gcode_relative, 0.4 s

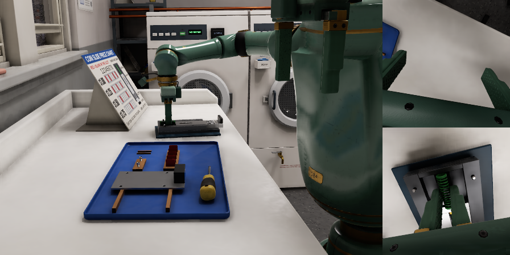R 402 -524 45, 0 0 -100, -14 -99 0, 13. L 370 293 286, 0 0 -100, 0 100 0, 110. Base. Camera 646 770 355, -23 -94 -25, -97 25 -2

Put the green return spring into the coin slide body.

T1 G91 G1 X0.5 Y0.0 Z-2.8 A0.0 B0.0 C0.0 S9.8
